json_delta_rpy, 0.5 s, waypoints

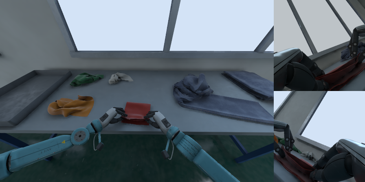R 489 -54 25, 52 58 -62, 63 23 74, 0, tips 17 39 125, 21 52 126, 4 47 125. L 508 71 22, 43 -65 -62, -59 32 -74, 0, tips 15 -37 125, 22 -50 126, 3 -49 125. Base. Head 0 40. Camera 198 0 467, 77 0 -64, 0 -100 0

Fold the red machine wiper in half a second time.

{"right": {"position": {"x": -0.3, "y": 0.4, "z": -0.1}, "rotation": {"roll": -0.1, "pitch": 0.2, "yaw": 0.0}, "thumb": {"thumb_x": 1.0, "thumb_y": 25.0, "thumb_z": -10.0}, "index": {"index_x": -1.5, "index_y": -15.5, "index_z": -7.0}, "middle": {"middle_x": 1.0, "middle_y": -5.5, "middle_z": -4.0}}, "left": {"position": {"x": 0.0, "y": 0.6, "z": 0.8}, "rotation": {"roll": 0.1, "pitch": 0.0, "yaw": -0.1}, "thumb": {"thumb_x": 2.5, "thumb_y": -24.5, "thumb_z": -10.0}, "index": {"index_x": -3.0, "index_y": 15.0, "index_z": -7.0}, "middle": {"middle_x": 2.0, "middle_y": 6.0, "middle_z": -4.0}}, "base": {"forward": 0.1, "left": 0.0, "turn_left": 0.0}}
